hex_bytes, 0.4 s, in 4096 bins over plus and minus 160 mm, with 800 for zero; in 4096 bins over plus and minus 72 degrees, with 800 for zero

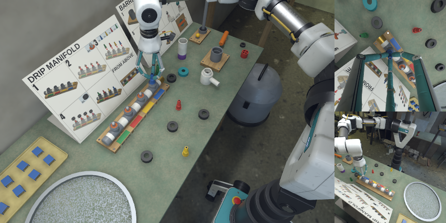R -56 712 669, 0 100 0, -19 0 -98, 9, tips 0 -12 199, 9 5 200, -9 5 199. Base. Camera 827, 1 82 57, 100 -1 0

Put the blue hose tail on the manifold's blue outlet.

8007FC75B7F78037F9E878007B580382881A7F17CE81A7F9800800800
